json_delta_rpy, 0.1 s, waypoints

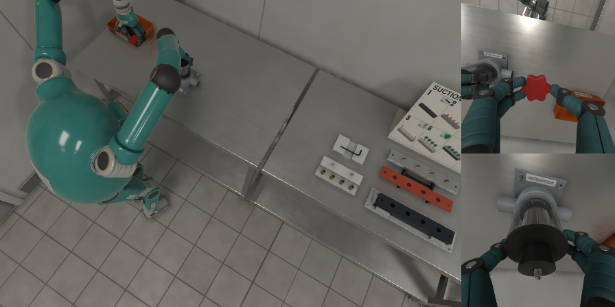R 528 92 1038, 29 20 -94, -55 84 1, 79, tips 0 -51 145, 12 45 146, -12 44 146. L 407 246 1129, 0 1 -100, -44 90 1, 36, tips 0 26 144, 12 -27 146, -12 -26 146. Base. Camera 89 -713 2088, 28 26 -92, 76 -65 4

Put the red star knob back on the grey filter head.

{"right": {"position": {"x": 1.3, "y": -0.7, "z": -1.3}, "rotation": {"roll": -0.2, "pitch": 0.0, "yaw": 0.0}, "grip": 0.61, "thumb": {"thumb_x": 0.0, "thumb_y": -1.6, "thumb_z": 0.0}, "index": {"index_x": 0.0, "index_y": 0.7, "index_z": 0.5}, "middle": {"middle_x": 0.0, "middle_y": 0.6, "middle_z": 0.5}}, "left": {"position": {"x": 0.5, "y": 0.0, "z": -0.1}, "rotation": {"roll": -0.1, "pitch": 0.2, "yaw": -0.3}, "grip": 0.17, "thumb": {"thumb_x": 0.0, "thumb_y": -31.8, "thumb_z": -13.7}, "index": {"index_x": 0.0, "index_y": 28.1, "index_z": -10.0}, "middle": {"middle_x": 0.0, "middle_y": 27.7, "middle_z": -10.9}}, "base": {"forward": 0.1, "left": 0.2, "turn_left": 0.0}}
